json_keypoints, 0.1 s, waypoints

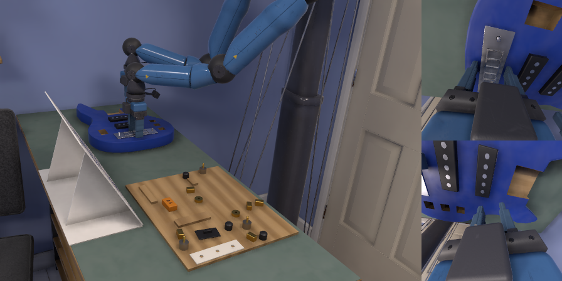R 489 -313 111, 0 0 -100, 53 -85 0, 34. L 514 -112 60, 0 0 -100, 17 -98 0, 61. Base. Camera 795 1295 652, -35 -85 -40, -93 36 7
{"right": {"points": [489.2, -312.6, 230.9, 474.8, -289.6, 110.9, 503.5, -335.7, 110.9]}, "left": {"points": [514.4, -112.4, 180.2, 521.4, -152.3, 60.2, 507.4, -72.7, 60.2]}, "base": [0.0, 0.0, 0.000]}

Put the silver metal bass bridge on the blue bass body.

{"right": {"points": [489.5, -311.5, 230.4, 475.3, -288.7, 110.4, 504.0, -334.7, 110.5]}, "left": {"points": [514.1, -111.8, 179.7, 520.7, -150.0, 59.8, 508.1, -74.5, 59.6]}, "base": [0.0, 0.8, 0.000]}
